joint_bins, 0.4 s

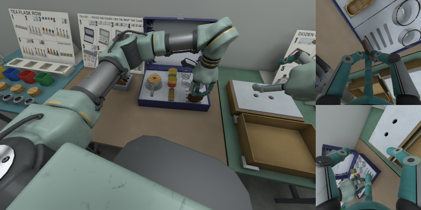R joints 123 56 -110 137 -146 80 60, 514 -210 248, 77 13 -63, -62 -8 -78, 95, tips 0 -56 147, 49 28 147, -48 28 147. L joints 87 12 -78 89 -139 127 48, 502 3 115, 1 1 -100, 96 27 1, 5, tips 0 15 147, 7 -4 146, -7 -4 145. Torso joints 287. Base. Head 22 52. Camera 95 26 514, 56 23 -79, 37 -93 0

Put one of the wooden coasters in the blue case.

128 128 128 128 128 128 128 172 128 128 128 128 128 128 128 128 128 128 129 127 135 124 126 133 0 128 128 128 128 128 128 128 128 128 128 128 128 128 128 128
